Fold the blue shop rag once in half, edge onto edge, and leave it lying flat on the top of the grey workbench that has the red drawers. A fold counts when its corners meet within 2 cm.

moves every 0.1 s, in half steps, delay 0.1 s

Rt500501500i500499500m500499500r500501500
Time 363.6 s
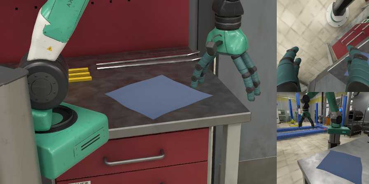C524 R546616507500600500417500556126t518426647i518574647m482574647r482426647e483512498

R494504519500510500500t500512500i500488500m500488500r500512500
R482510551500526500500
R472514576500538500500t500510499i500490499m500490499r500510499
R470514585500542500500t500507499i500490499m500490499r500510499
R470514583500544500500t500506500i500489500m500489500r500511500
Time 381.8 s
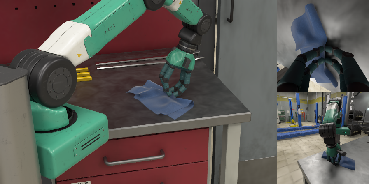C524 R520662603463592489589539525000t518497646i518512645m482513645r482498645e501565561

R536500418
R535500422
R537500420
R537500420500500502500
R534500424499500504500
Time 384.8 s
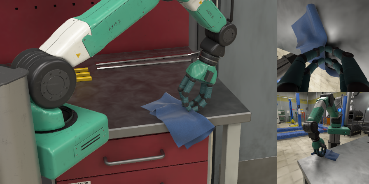C524 R532662576461591489588541525000t518497646i518512645m482513645r482498645e510557546

R521498419499500506500
R517498426
R511498451499500504500
hold
R501500496
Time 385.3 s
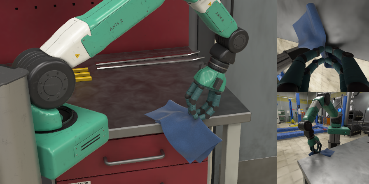C524 R535661562458590488586544525000t518497646i518512645m482513645r482498645e514555539

hold
hold
hold
hold
hold
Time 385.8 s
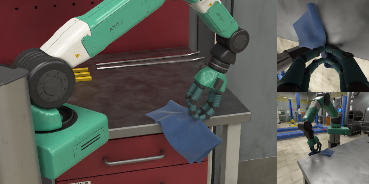C524 R535661562458590488586544525000t518497646i518512645m482513645r482498645e514555539

hold
hold
hold
hold
hold
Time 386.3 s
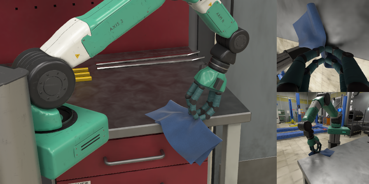C524 R535661562458590488586544525000t518497646i518512645m482513645r482498645e514555539

hold
hold
hold
hold
hold
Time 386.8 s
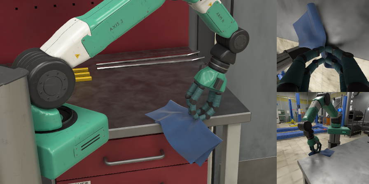C524 R535661562458590488586544525000t518497646i518512645m482513645r482498645e514555539

hold
hold
hold
hold
hold
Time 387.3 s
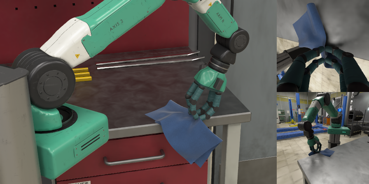C524 R535661562458590488586544525000t518497646i518512645m482513645r482498645e514555539

hold
hold
hold
hold
hold
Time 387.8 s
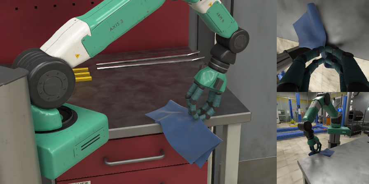C524 R535661562458590488586544525000t518497646i518512645m482513645r482498645e514555539

hold
hold
R496502528500500498500
R489506555501500496500
R485506574501500494500
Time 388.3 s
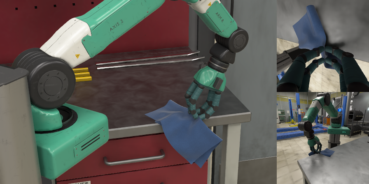C524 R535662567459590488587543525000t518497646i518512645m482513645r482498645e513556541

R482504576
R483502574501500496500
R484502570
R489502547
R495502519
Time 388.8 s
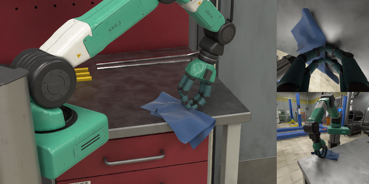C524 R531662583461591488588541525000t518497646i518512645m482513645r482498645e509561550

hold
hold
hold
hold
hold
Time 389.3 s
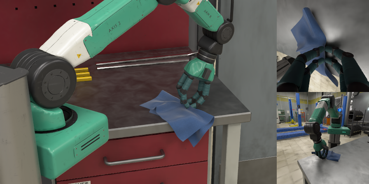C524 R531662584461591489588541525000t518497646i518512645m482513645r482498645e509561551

hold
hold
hold
R501500504500486500500
R501500506500472500500
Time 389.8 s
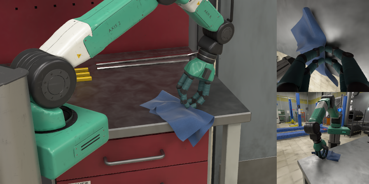C524 R531662584461591488587541527000t518497646i518512645m482513645r482498645e509561551

R500502508500462500500
R501502506500462500500
R501500504500462500500
R500500502500464500500
R500500502500464500500
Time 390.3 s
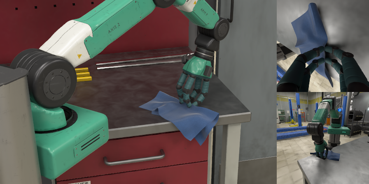C524 R531662585467591476575541553000t518497646i518512645m482513645r482498645e506564555

R500502500500462500500
R503502497500462500500
R501500496500462500500
R501500494500464500500
R501500494500464500500
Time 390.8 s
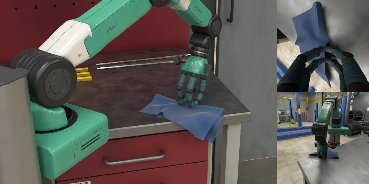C524 R532662584476591467555541573000t519497646i518512645m482513645r482498645e503564558

R502502492500462500500
R502500490500462500500
R503500488500462500500
R503500486500464500500
R504500484500464500500
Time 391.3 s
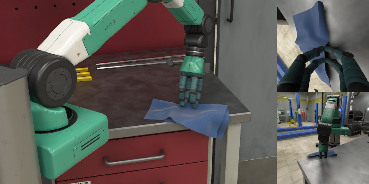C524 R533662581487591462529541587000t519497646i518512645m482513645r482498645e500561559

R504500482500462500500
R503502480500462500500
R503500480500464500500
R503500486500478500500
R501500494500490500500
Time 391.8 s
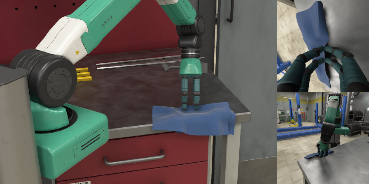C524 R534662577498591460504541591000t519497646i518512645m482513645r482498645e498556558

hold
hold
hold
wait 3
R500500498500490500500
R502500499500480500500
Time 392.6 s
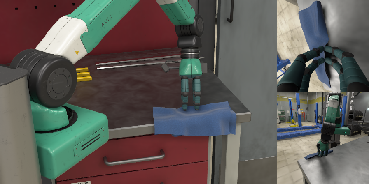C524 R534662577499591459503541591000t519497646i518512645m482513645r482498645e497555558

R500500498500472500500
R501502496500472500500
R501502496500472500500
R501500496500474500500
R500500500500482500500
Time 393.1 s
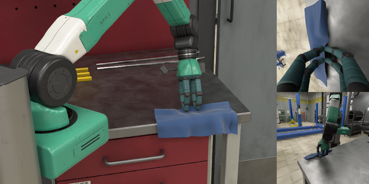C524 R535662576508591460483541590000t519497646i518512645m482513645r482498645e495552558

R500500500
hold
hold
hold
hold
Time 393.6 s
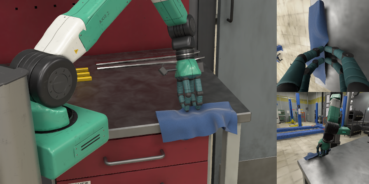C524 R535662576510591461478541589000t519497646i518512645m482513645r482498645e494552558

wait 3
R511502521500514500500
R521502542500528500500
R523502551500536500500
R519500543500538500500
R512500536500538500500
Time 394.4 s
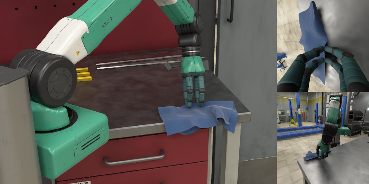C524 R538662584501591459497541591000t518497646i518512645m482513645r482498645e498561561

R512500529500538500500
R508502527500538500500
R507500522500538500500
R505500515500538500500
R504500509500538500500
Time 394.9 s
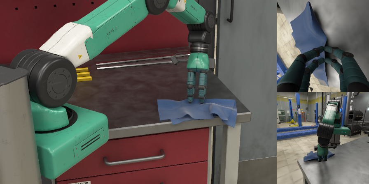C524 R540662590488591461526541587000t518497646i518512645m482513645r482498645e502572563

R501502502500538500500
R500502498500538500500
R498502491500538500500
R497500487500538500500
R495500485500538500500
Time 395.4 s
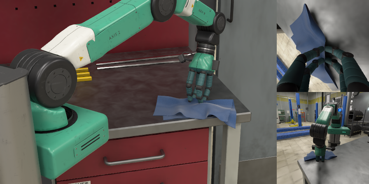C524 R539662589476591466553541574000t518497646i518512645m482513645r482498645e506574560

R496500483500538500500
R496500481500538500500
R494500480500538500500
R494500480500538500500
R494500480500538500500
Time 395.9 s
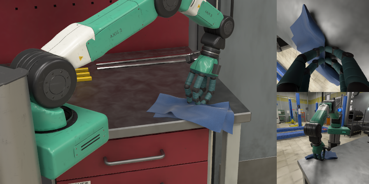C524 R538662585468591474572541556000t518497646i518512645m482513645r482498645e509571556

R497500477500538500500
R496500474500538500500
R496500472500538500500
R497500470500538500500
R497498469500538498500
